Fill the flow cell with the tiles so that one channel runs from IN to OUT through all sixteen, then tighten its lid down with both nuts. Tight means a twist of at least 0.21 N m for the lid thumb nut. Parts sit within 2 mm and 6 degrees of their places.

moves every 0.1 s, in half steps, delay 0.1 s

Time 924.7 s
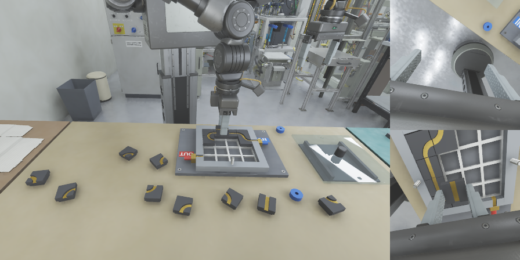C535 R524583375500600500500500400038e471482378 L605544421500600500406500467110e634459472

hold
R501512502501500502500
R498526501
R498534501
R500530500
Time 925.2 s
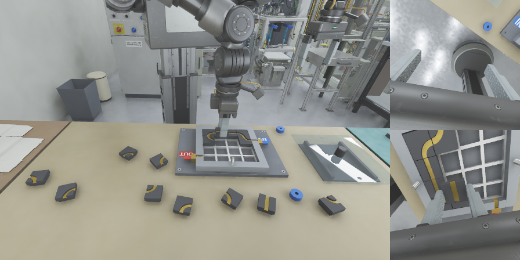C535 R524587376499600500500500400038e472486378 L605544421500600500406500467110e634459472

R500526500
R500520500
R500512500
R498508501
hold
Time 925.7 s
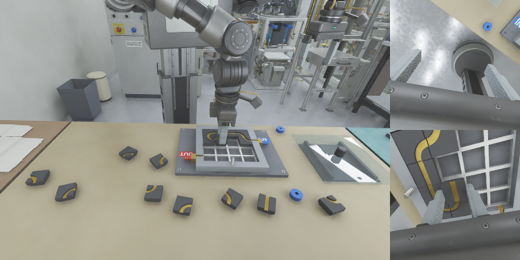C535 R524592376500600500500500400038e473489378 L605544421500600500406500467110e634459472

hold
hold
R500498500500500500510
R500500500500500500507
R500500500e506494504
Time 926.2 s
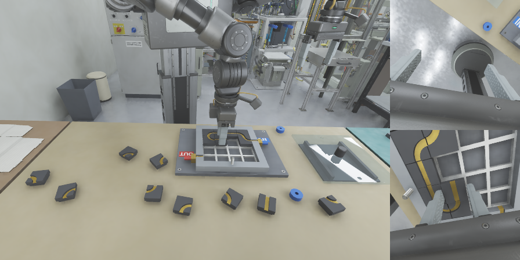C535 R524593376500600500500500400046e473489378 L605544421500600500406500467110e634459472

hold
R500492500
R500482500
R497466499500504500505
R493448499500510500500
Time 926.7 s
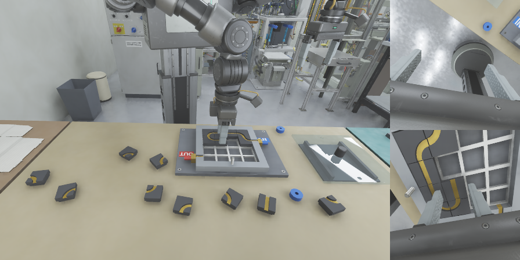C535 R524588375500600500498500400045e472486379 L605544421500600500406500467110e634459472

R470446491500518500500
R434458479500528500500
R399478468500534500500
R378490460500536500500
R366498458500538500500
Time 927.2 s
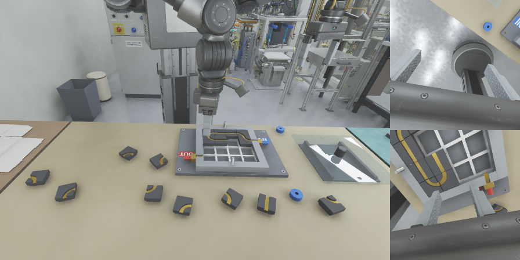C535 R505580370500600500474500403050e452479373 L605544421500600500406500467110e634460472

R367500460502538499500e376494482
R367500460503538501500
R368500458501536502500
R369500459500536500500
R366500458500538500500
